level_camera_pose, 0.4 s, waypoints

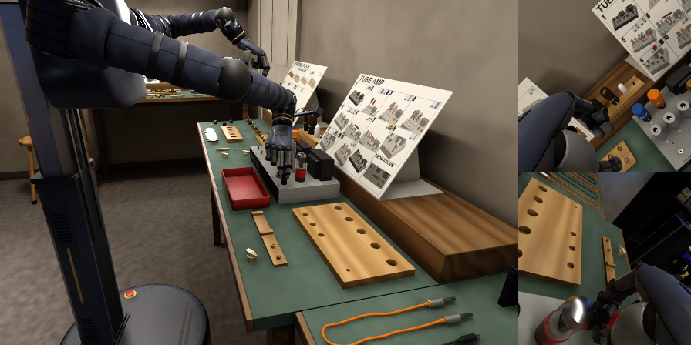R 73 360 867, -1 99 -10, -15 -10 -98, 15, tips 13 30 124, 24 60 126, 6 61 125, -9 40 61, -21 39 55. L -15 134 1247, 0 100 0, -100 0 -6, 31, tips 15 -24 124, 24 -69 125, 6 -70 125, -10 -40 66, -21 -39 59. Base. Camera 450, 0 38 92, 100 0 0
R518590467499599490485490402015t500500500i500500500m500500500r500500500l500500500 L496533562500600500400500494031t500500500i500500500m500500500r500500500l500500500 B500500500

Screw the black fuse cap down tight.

R518590467499599490485490402027t500492500i500509500m500507500r500500502l500500502 Lm500499500
